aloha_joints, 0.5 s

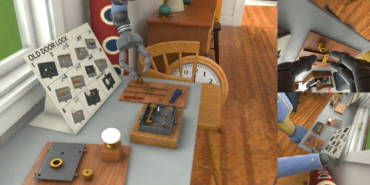R joints 112 55 -128 85 -75 50 -73, 713 -445 69, -31 51 -80, -95 -22 23, 33, tips 0 -28 177, 15 27 178, -15 27 178. Torso joints 580. Base. Camera 760 706 580, -4 -88 -47, -100 4 0
[1.949, 0.967, -2.229, 1.487, -1.304, 0.869, -1.272, 0.21, 0.000, -0.028, 0.177, 0.015, 0.027, 0.178, -0.015, 0.027, 0.178, 0.580, 0.000, 0.000, 0.000]

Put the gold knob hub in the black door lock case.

[1.949, 0.949, -2.258, 1.487, -1.285, 0.870, -1.286, 0.21, 0.000, -0.028, 0.176, 0.015, 0.026, 0.179, -0.015, 0.027, 0.178, 0.580, 0.000, 0.000, 0.000]
